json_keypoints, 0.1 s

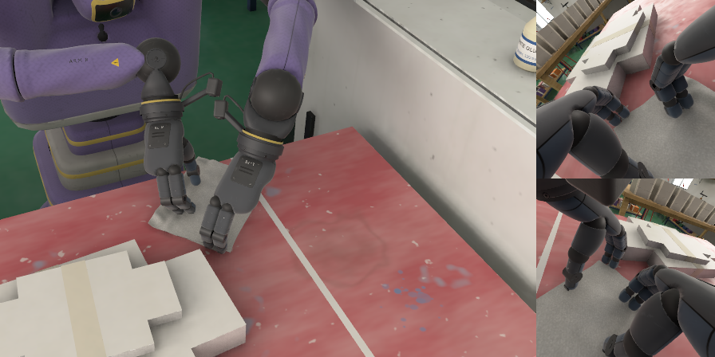R 617 19 829, 14 26 -95, 81 -59 -4, 47, tips 17 9 105, 26 71 107, 7 71 107. L 701 49 828, -10 -1 -99, -67 74 6, 70, tips 17 3 106, 26 -83 106, 7 -83 106. Camera 1275 -193 1451, -67 36 -65, 44 90 4
{"right": {"points": [600.2, -12.0, 944.0, 590.6, 39.0, 830.8, 644.3, -0.1, 828.1], "thumb": [16.9, 9.1, 105.4], "index": [26.3, 71.2, 106.5], "middle": [7.2, 71.2, 106.5]}, "left": {"points": [713.9, 50.9, 947.3, 671.2, 82.7, 830.7, 731.4, 15.9, 825.2], "thumb": [16.8, 2.7, 105.8], "index": [26.3, -83.0, 106.5], "middle": [7.2, -83.0, 106.5]}}

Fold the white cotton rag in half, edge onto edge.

{"right": {"points": [600.7, -12.2, 942.4, 590.1, 39.4, 829.5, 644.2, -0.1, 826.3], "thumb": [16.9, 9.2, 105.4], "index": [26.3, 71.0, 106.3], "middle": [7.2, 71.4, 107.0]}, "left": {"points": [712.3, 46.8, 949.5, 669.1, 79.1, 833.2, 729.5, 12.2, 827.2], "thumb": [16.9, 3.0, 105.7], "index": [26.3, -83.1, 106.6], "middle": [7.2, -83.1, 106.6]}}
